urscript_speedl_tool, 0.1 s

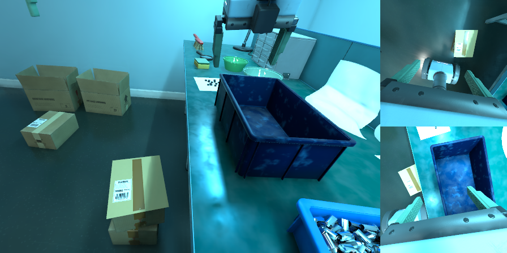R 125 87 390, 11 93 35, 99 -13 4, 110. L -441 57 519, 0 100 0, 100 0 4, 110. Camera 1036, 6 57 82, 99 -10 0

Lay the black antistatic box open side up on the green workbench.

speedl(in_tool([0.004, -0.004, -0.004, 0.00, 0.00, 0.00]), a=5) # right
rq_move(0) # right
speedl(in_tool([0.000, 0.000, 0.000, 0.00, 0.00, 0.00]), a=5) # left
rq_move(0) # left
